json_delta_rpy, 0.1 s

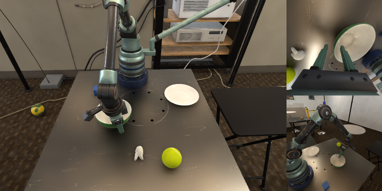R 380 -48 51, -31 4 -95, -91 -31 29, 42. Camera 831 25 570, -77 3 -64, 4 100 0

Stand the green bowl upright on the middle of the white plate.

{"arm": {"grip": 0.02}}
